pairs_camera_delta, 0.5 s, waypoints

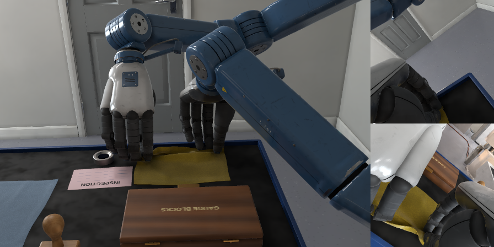R -93 62 885, 3 91 42, 7 42 -91, 0, tips 22 63 173, 29 79 177, 6 78 176, -18 78 173, -39 81 155. L 73 50 902, 2 90 43, 6 43 -90, 0, tips 22 -61 173, 30 -79 177, 6 -78 176, -18 -79 173, -40 -81 155. Camera 453, -2 -90 -43

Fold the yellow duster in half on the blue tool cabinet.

R: position x=+0 y=-25 z=-11 rotation rx=+0.3 ry=+0.0 rz=+0.0 thumb thumb_x=+1 thumb_y=+10 thumb_z=-4 index index_x=+0 index_y=-10 index_z=-3 middle middle_x=+0 middle_y=-2 middle_z=+0 ring ring_x=+0 ring_y=-2 ring_z=+0 little little_x=+0 little_y=-2 little_z=+0 | L: position x=-1 y=-25 z=-12 rotation rx=-0.2 ry=-0.1 rz=+0.0 thumb thumb_x=+2 thumb_y=-13 thumb_z=-4 index index_x=-1 index_y=+10 index_z=-3 middle middle_x=+0 middle_y=+2 middle_z=-1 ring ring_x=+0 ring_y=+3 ring_z=+0 little little_x=+1 little_y=+3 little_z=+0
